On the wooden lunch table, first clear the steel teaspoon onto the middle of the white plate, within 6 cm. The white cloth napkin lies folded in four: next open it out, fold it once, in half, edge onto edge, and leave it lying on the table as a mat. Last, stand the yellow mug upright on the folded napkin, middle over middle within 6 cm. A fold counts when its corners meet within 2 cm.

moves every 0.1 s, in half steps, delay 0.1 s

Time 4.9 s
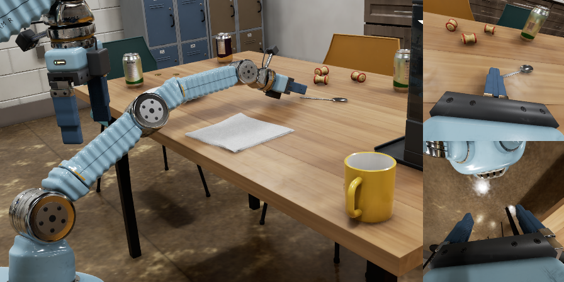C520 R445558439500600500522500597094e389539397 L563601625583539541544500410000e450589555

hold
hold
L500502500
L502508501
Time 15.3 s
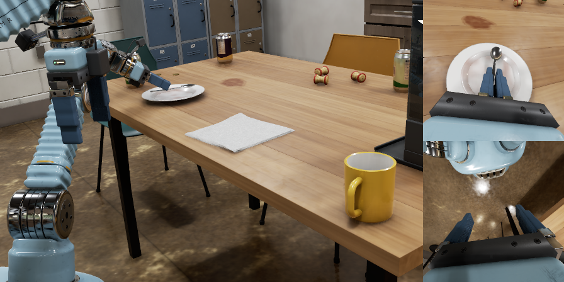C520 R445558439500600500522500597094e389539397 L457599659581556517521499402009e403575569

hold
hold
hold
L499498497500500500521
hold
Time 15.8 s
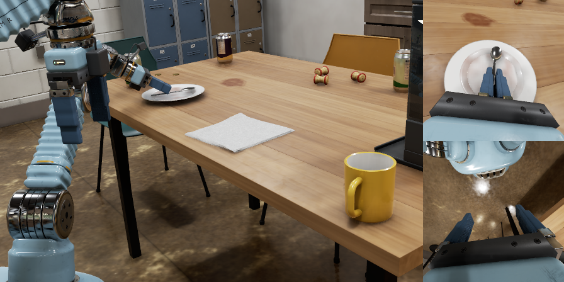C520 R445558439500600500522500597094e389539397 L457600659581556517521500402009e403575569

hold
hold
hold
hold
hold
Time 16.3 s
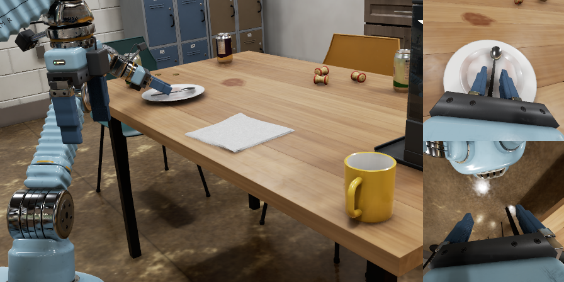C520 R445558439500600500522500597094e389539397 L458600659581556517521500402030e403574569

hold
L496482495
L494458490
L491436479
L491422466
L497430449500500504505
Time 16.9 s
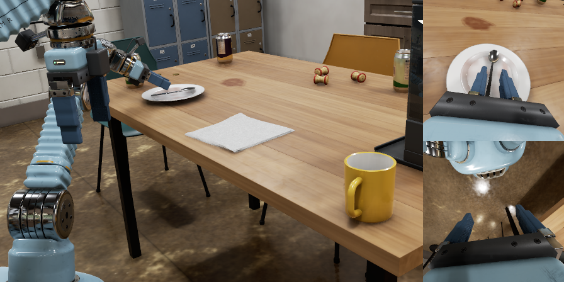C520 R445558439500600500522500597094e389539397 L456592656581556517521500402030e402571567

L513450432499502511500
L530476416497502519511
L544498406495504527500
L554510397496504529507
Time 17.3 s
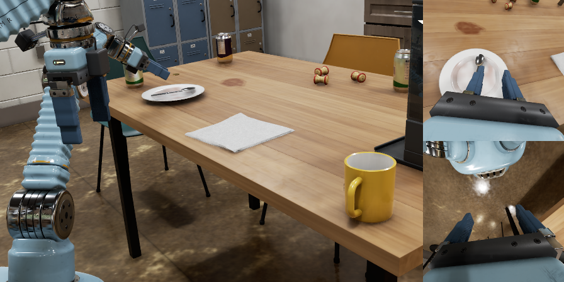C520 R445558439500600500522500597094e389539397 L459585645578561516520500402042e404561557

L556516396495504531500
L556514396495504531507
L554514400495504531500
L554514397495504531506
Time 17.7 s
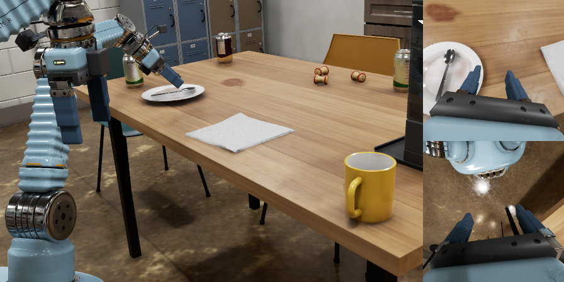C520 R445558439500600500522500597094e390539397 L470588626564576513518501402056e406550543

L555514395495504531500
L554512397495504531507
L555512398495502531500
L554512397496502529507
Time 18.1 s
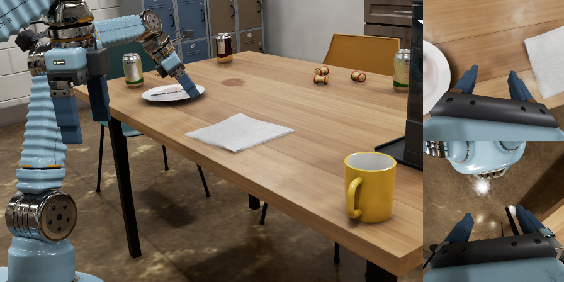C520 R445558439500600500522500597094e390539397 L482592603544589508515502401069e408546535

L553512399494504529500
L554512397493504530507
L553512399493504530500
L553512399496502529507e555526520
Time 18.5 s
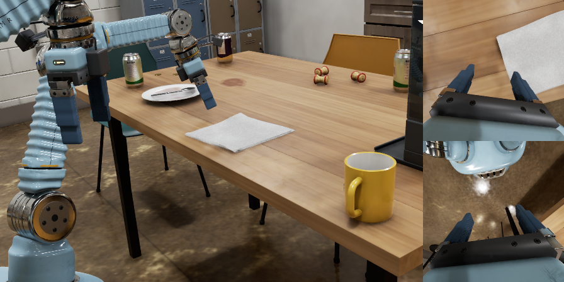C520 R445558439500600500522500597094e390539397 L492594586528596505513501401083e412547535

L554510397496504529500e564532520
L549514406494502529505
L543518417494504524500
L530524441497502519500e555522490
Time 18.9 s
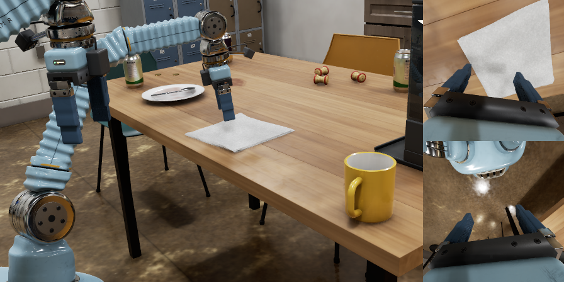C520 R445558439500600500522500597094e390539397 L503597566508600502511501401094e424553538

L515526467e530508486
L505528487e508498489
L499532497
L498526499
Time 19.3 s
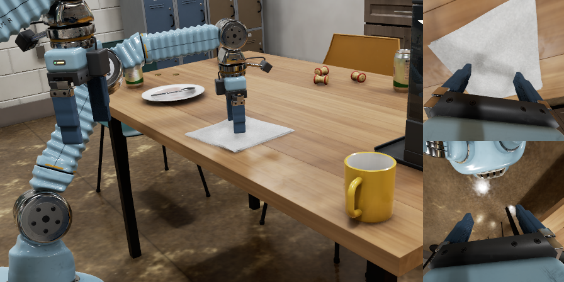C520 R445558439500600500522500597094e389539397 L507604558500600500510500400094e430555537

L498514499
hold
hold
L502502483500522500500
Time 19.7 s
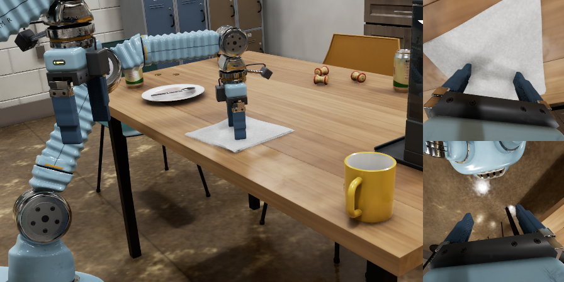C520 R445558439500600500522500597094e389539397 L507606558500600500510500400094e430555537

L508502468500542500500
L510502460500556500500
L510502464500556500500
L508502468500556500500
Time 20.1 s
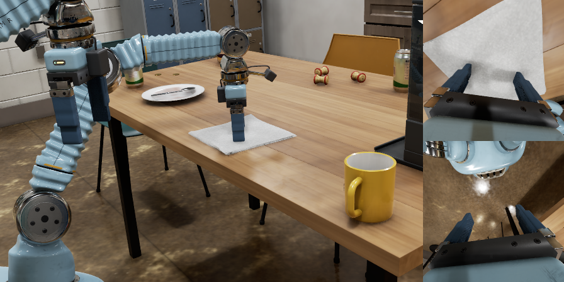C520 R445558439500600500522500597094e390539397 L508606554500600500488500401094e430555536

L508502468500558500500
L507502470500558500500
L506502471500558500500
L505502473500558500500
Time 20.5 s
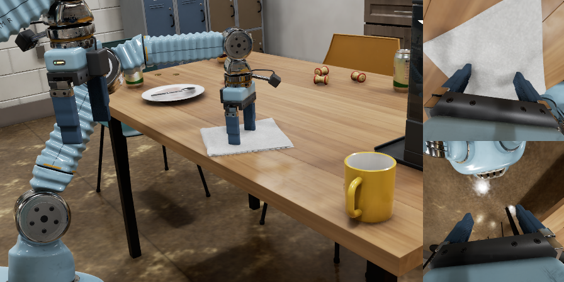C520 R445558439500600500522500597094e390539397 L510606547500600500448500414094e431554535

L505502473500558500500
L505502473500558500500
L504502475500558500500
L504502475500558500500
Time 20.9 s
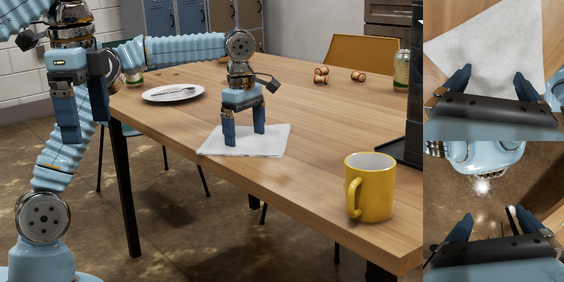C520 R445558439500600500522500597094e389539397 L511606543500600500420500440094e432555534

L506502476500558500500
L506502476500558500500
L505502478500558500500
L505502478500556500500e506508505
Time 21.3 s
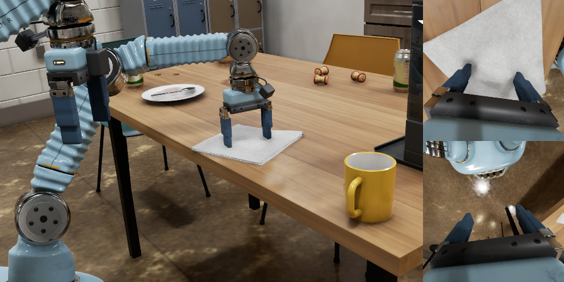C520 R445558439500600500522500597094e390539397 L513606538500600500403500474094e433555534

L504498479500552500500
L501478485500536500500
L499458484500514500492
L494450468500486500493
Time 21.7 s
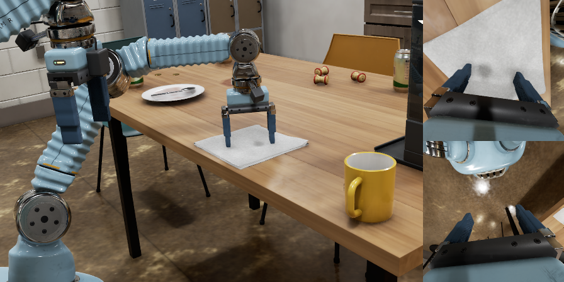C520 R445558439500600500522500597094e390539397 L514606535500600500400500502094e434556534

L491458443500462500491
L487468421501446498500
L485474408500440500488
L484476406500438500500
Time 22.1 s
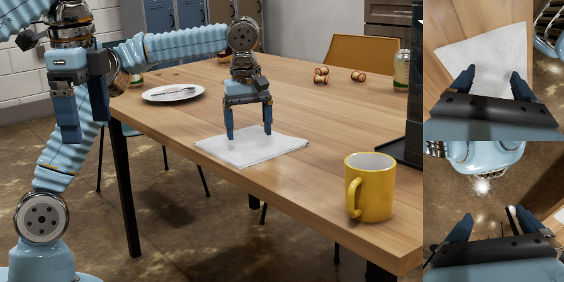C520 R445558439500600500522500597094e390539397 L512598525500600500402500482078e434554531

L485480411498442499500
L488486440498462499500
L493492474500484500500
L497496496500496500500
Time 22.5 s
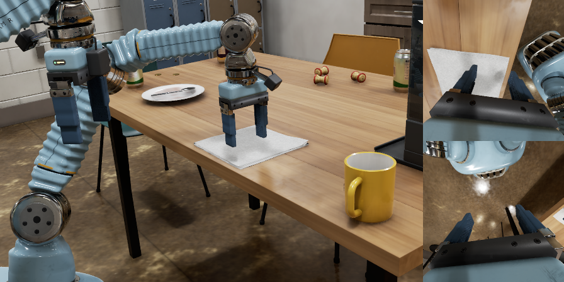C520 R445558439500600500522500597094e390539397 L510594509500600500414500448070e433551526

hold
hold
L499516488500500500472
L500534478500500500460
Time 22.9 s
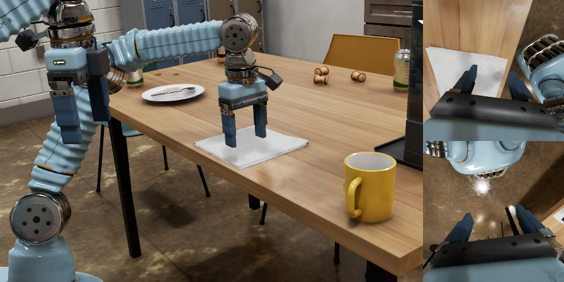C520 R445558439500600500522500597094e390539397 L510594509500600500415500447070e433551526

L500544475500500500464
L498540483
L497536489
L498530495
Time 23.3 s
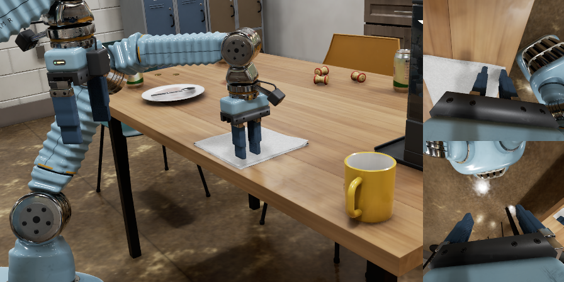C520 R445558439500600500522500597094e390539397 L510602505500600500415500447027e433551526

L499516497
L498504499
L498502499
hold
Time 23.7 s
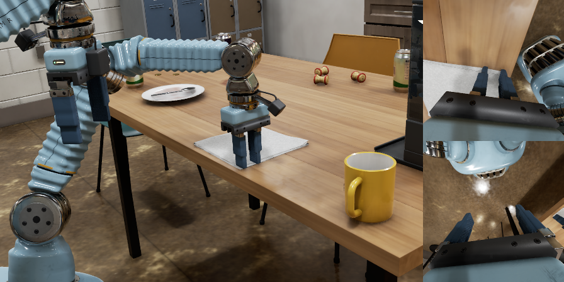C520 R445558439500600500522500597094e390539397 L510606505500600500415500447027e433551526

hold
L498502499500500500490
L498502499500500500490
L498502499500500500490
L498502499500502500491
L498502499500502500492
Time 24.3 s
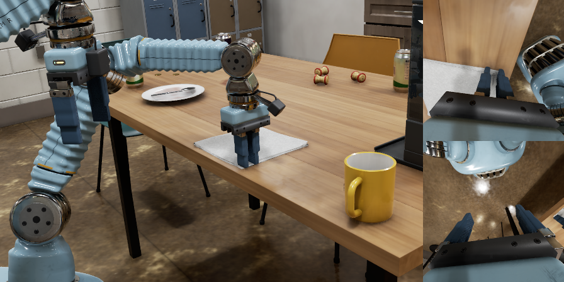C520 R445558439500600500522500597094e390539397 L510606504500600500415500447010e433551526

L498502499500500500495
hold
hold
hold
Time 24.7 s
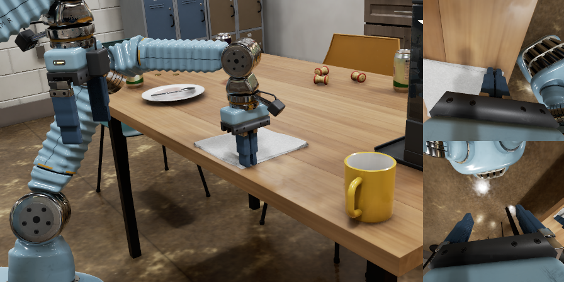C520 R445558439500600500522500597094e390539397 L510606504500600500415500447007e433551526

hold
hold
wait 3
L485468524495500497500
L471434548490500493500
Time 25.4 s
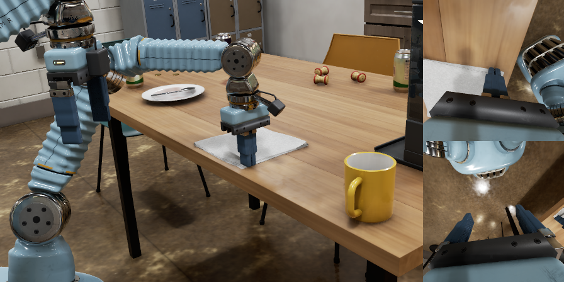C520 R445558439500600500522500597094e390539397 L510606505500600500415500447002e431551526

L459408562487500491500
L457406561487502491500
L459412562486500493500
L457416565486500493500
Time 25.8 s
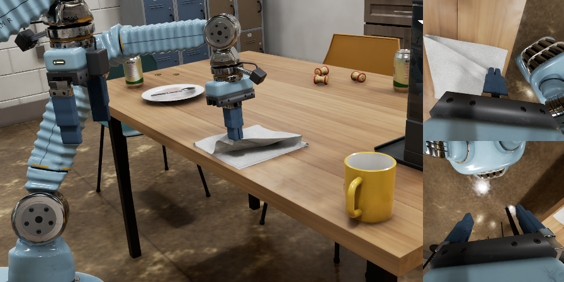C520 R445558439500600500522500597094e390539397 L503592515505600492415500447002e422547528

L454422571487500491500
L451428576488500489500
L447440581489500487500
L447456581486500488500
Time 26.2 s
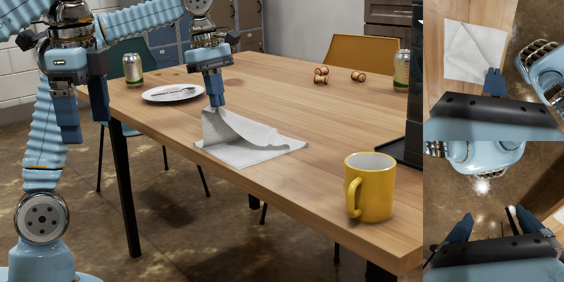C520 R445558439500600500522500597094e390539397 L495577529512598483415501447002e413545528

L447482581485500490500
L449506580485500490500
L448530579486500493500
L449546577486500493500
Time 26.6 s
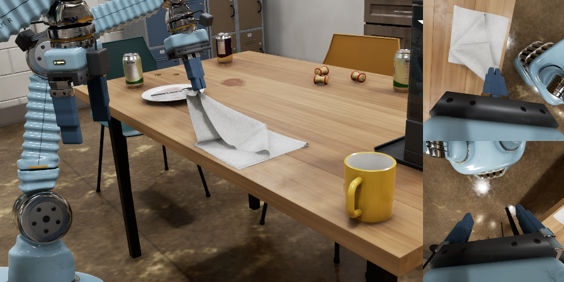C520 R445558439500600500522500597094e390539397 L485573545519594473415502447002e405543528

L451556576485500494500
L451560576486500493500
L455556569488500494500
L460548560489500494500
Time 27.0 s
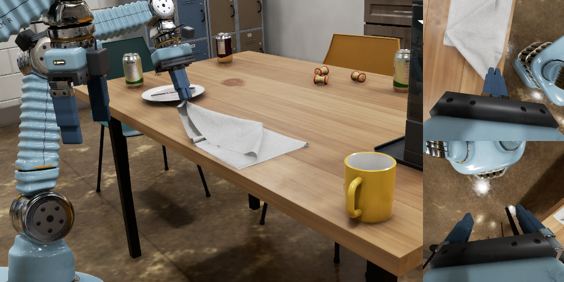C520 R445558439500600500522500597094e390539397 L474585562525589462415501447002e403544530

L463544553491500495500
L468540549491500495500
L470538545493500496500
L470536545493500496500
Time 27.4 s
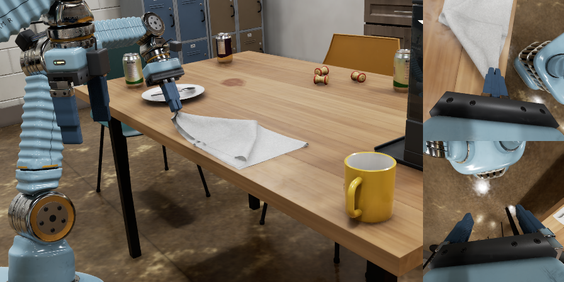C520 R445558439500600500522500597094e390539397 L468593572527586457415500447002e404545533

L471536543494500495500
L472534542492500494500
L480520526
L490506511
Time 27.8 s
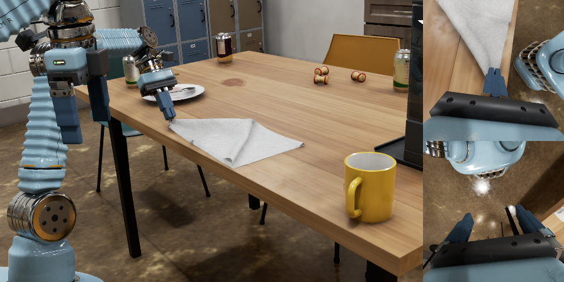C520 R445558439500600500522500597094e390539397 L463601580530582452415500447002e408548538

hold
hold
hold
L498496499500500500528
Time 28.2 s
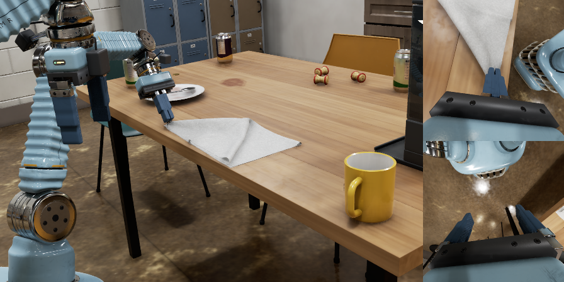C520 R445558439500600500522500597094e390539397 L462602582531582451415500447002e408548539

hold
hold
hold
hold
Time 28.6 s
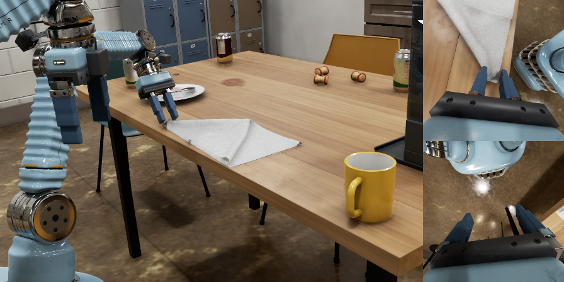C520 R445558439500600500522500597094e390539397 L462602582531582451415500447030e408549539

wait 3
L495492504500500500503
L489484512
L488470514500500500518
L495450504
L510444480506510497513
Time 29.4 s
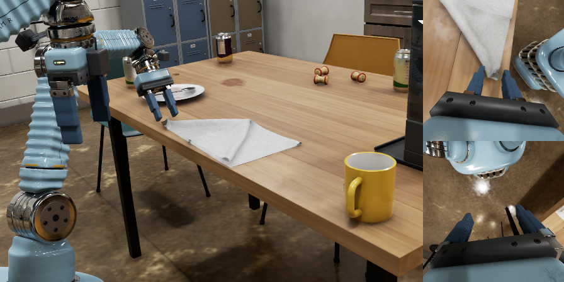C520 R445558439500600500522500597094e390539397 L461600584531582451415500447047e409549540

L527454453517524493500
L540470428527536492510
L549478415531542492500
L552484410531544492500
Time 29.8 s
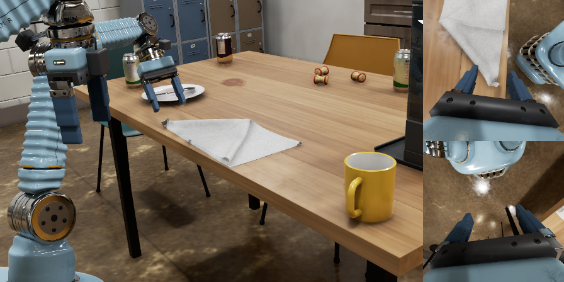C520 R445558439500600500522500597094e390539397 L465591577527586456409508459070e406546535

L554488409531546492500
L554490409531548493500
L554490409530548495500
L554494409527548496500
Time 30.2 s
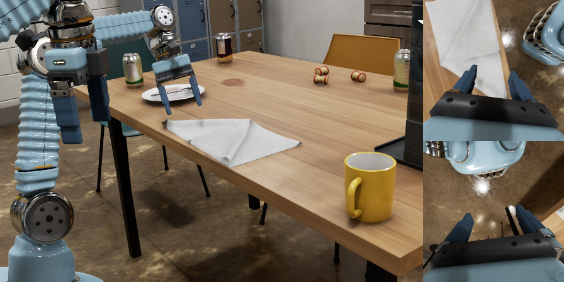C520 R445558439500600500522500597094e390539397 L476589559519593468402518492070e402543529

L554496409526548498500
L553500408525550500500
L554502409524550501500
L554504409523550503500
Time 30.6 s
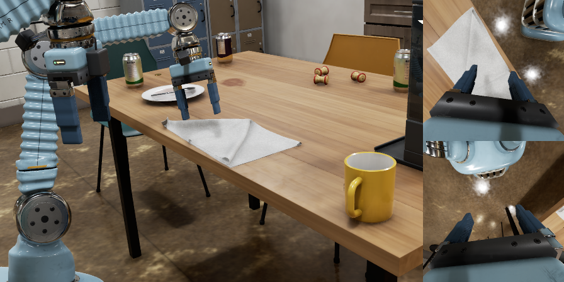C520 R445558439500600500522500597094e390539397 L487589541512597480405517528070e405543528

L554506409522550505500
L553506406521552507500e577522504
L553508408520552508500
L543506430515540506500
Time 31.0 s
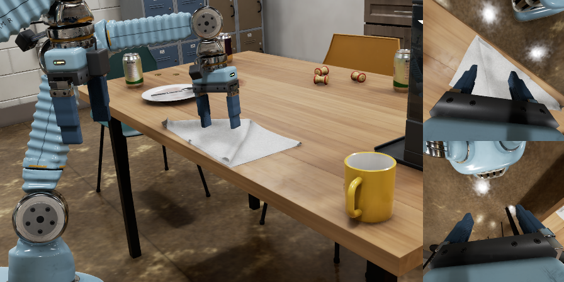C520 R445558439500600500522500597094e390539397 L499591521503600495423505564070e421547528

L523502460508522502500
hold
L496496498500500500500
hold
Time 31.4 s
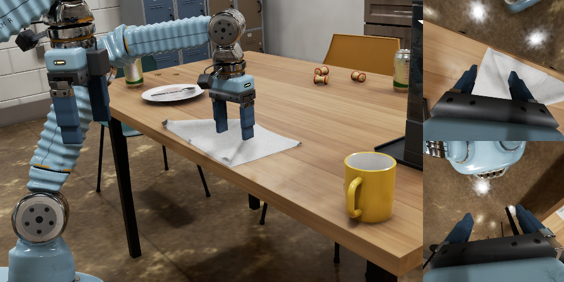C520 R445558439500600500522500597094e390539397 L504592514500600500433500574070e426549528

hold
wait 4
L497498501
hold
hold
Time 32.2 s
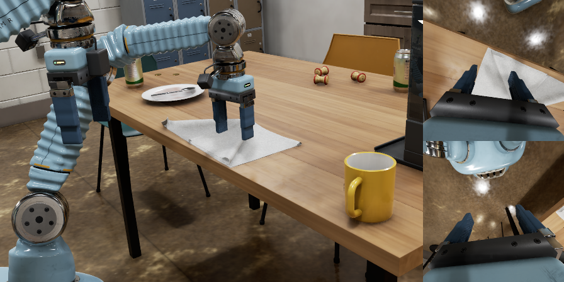C520 R445558439500600500522500597094e390539397 L504592514500600500433500574070e426549528

L498496499
hold
L496498500500502500481
L485512499500508500500
L474528498500516500469
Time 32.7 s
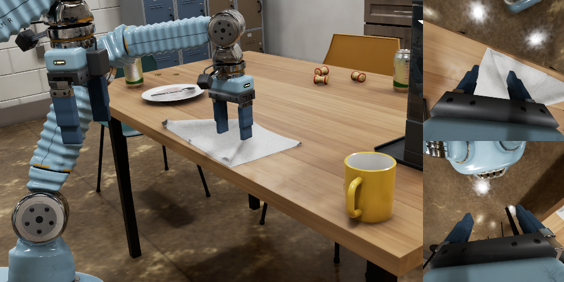C520 R445558439500600500522500597094e390539397 L503593514500600500434500575051e425549528

L468536497500522500500
L470538498500522500489
L476534499500516500500
L483532498500510500500
